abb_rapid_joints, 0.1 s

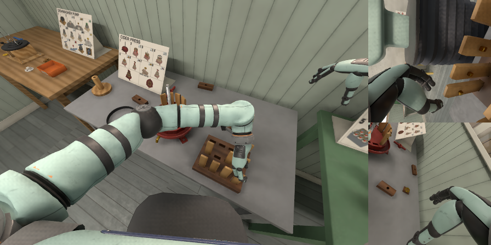R joints 93 109 -79 120 109 -64 27, 443 -389 386, 8 -19 -98, 93 37 0, 81, tips 13 -10 103, 18 89 104, 3 90 105. L joints 79 -2 -73 66 150 -101 -107, 262 -193 170, -24 -52 -82, 91 -41 -1, 28, tips 13 -19 104, 20 -60 105, 6 -59 105. Torso joints 285. Base. Camera 113 3 644, 59 5 -81, 7 -100 -1
T_ROB_R: MoveAbsJ [93.1,109.4,-79.1,119.6,109.1,-64.2,27.4], vmax, fine, tool0;
T_ROB_R: g_MoveTo 80.6;
T_ROB_R: Set_thumb [12.7,-10.3,103.3];
T_ROB_R: Set_index [17.8,89.1,104.2];
T_ROB_R: Set_middle [3.4,89.6,105.2];
T_ROB_L: MoveAbsJ [78.5,-2.3,-73.2,65.9,149.7,-101.3,-107.3], vmax, fine, tool0;
T_ROB_L: g_MoveTo 28.1;
T_ROB_L: Set_thumb [12.8,-18.8,104.4];
T_ROB_L: Set_index [19.9,-59.6,105.0];
T_ROB_L: Set_middle [5.5,-59.3,105.2];
Set_torso [285.3];
Set_base [0.0,0.0,0.0];

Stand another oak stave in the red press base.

T_ROB_R: Set_thumb [12.6,-10.2,103.3];
T_ROB_R: Set_index [17.8,89.0,104.3];
T_ROB_R: Set_middle [3.4,89.4,105.3];
T_ROB_L: MoveAbsJ [78.8,-2.4,-76.9,64.5,150.4,-97.8,-111.9], vmax, fine, tool0;
T_ROB_L: g_MoveTo 23.6;
T_ROB_L: Set_thumb [12.8,-21.8,104.4];
T_ROB_L: Set_index [19.9,-58.6,105.0];
T_ROB_L: Set_middle [5.5,-57.3,105.3];
